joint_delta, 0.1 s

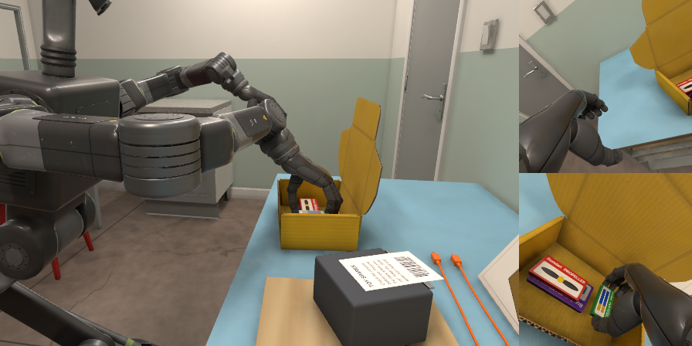R joints 99 23 -91 94 55 -78 75, 588 -39 51, -1 0 -100, 100 0 -1, 53, tips 15 15 124, 21 82 126, 4 83 125, -12 76 122, -27 79 109. L joints 131 76 -105 127 70 -68 64, 484 290 171, 16 -12 -98, -98 -11 -14, 70, tips 15 -4 125, 21 -89 126, 4 -89 125, -13 -90 121, -27 -90 109. Torso joints 180. Base. Camera 509 -766 356, -4 96 -29, 100 4 0

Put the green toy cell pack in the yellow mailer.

R477500490499475515510485t502525495i499482498m500493499r500500500l500500500 L500500500500500500500501t500500500i500500500m500500500r500500500l500499501 B500500500
